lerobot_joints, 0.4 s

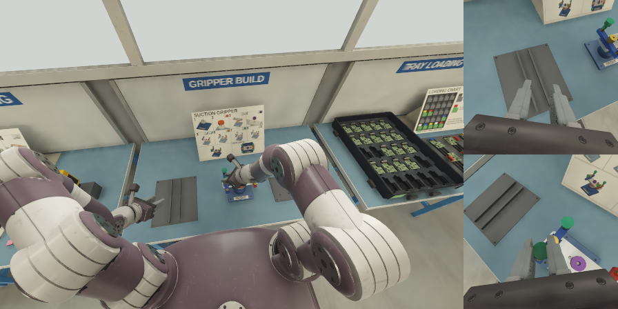R joints -8 -12 90 81 109 26 34, 408 -44 192, 40 48 -78, 77 -64 0, 23. L joints 42 14 51 121 -64 -44 171, 341 256 200, 58 -31 -75, -48 -88 -1, 32. Torso joints 907. Base. Camera 15 -10 895, 60 -9 -80, -15 -99 0
{"right_j1.pos": -8.4, "right_j2.pos": -12.4, "right_j3.pos": 89.8, "right_j4.pos": 80.9, "right_j5.pos": 109.1, "right_j6.pos": 25.9, "right_j7.pos": 33.9, "right_grip.pos": 24, "left_j1.pos": 42.2, "left_j2.pos": 13.9, "left_j3.pos": 50.9, "left_j4.pos": 121.2, "left_j5.pos": -64.5, "left_j6.pos": -43.8, "left_j7.pos": 171.2, "left_grip.pos": 34, "t1.pos": 906.7, "forward.pos": 0.0, "left.pos": 0.0, "turn_left.pos": 0.0}

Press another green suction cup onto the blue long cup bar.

{"right_j1.pos": -11.0, "right_j2.pos": -8.5, "right_j3.pos": 95.7, "right_j4.pos": 72.5, "right_j5.pos": 114.9, "right_j6.pos": 25.8, "right_j7.pos": 30.1, "right_grip.pos": 0, "left_j1.pos": 42.3, "left_j2.pos": 13.9, "left_j3.pos": 50.8, "left_j4.pos": 121.2, "left_j5.pos": -64.6, "left_j6.pos": -43.8, "left_j7.pos": 171.2, "left_grip.pos": 34, "t1.pos": 906.7, "forward.pos": -0.1, "left.pos": 0.0, "turn_left.pos": 0.0}
